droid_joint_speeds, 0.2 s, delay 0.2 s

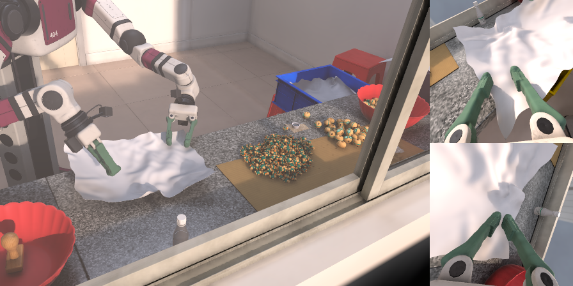R joints 5 57 118 46 -77 -29, 475 -427 826, 59 -1 -80, 66 -57 49, 4. L joints 61 -14 31 64 -57 -76, 563 -175 769, 14 -90 -40, -99 -15 0, 36. Torso joints 628. Camera 845 -1125 1433, -15 82 -56, 97 23 8

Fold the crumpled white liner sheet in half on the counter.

[-0.02, -0.22, -0.08, -0.14, 0.02, -0.14, 0.93, 0.00, 0.00, 0.00, 0.00, 0.00, 0.00, 0.64, 0.000]
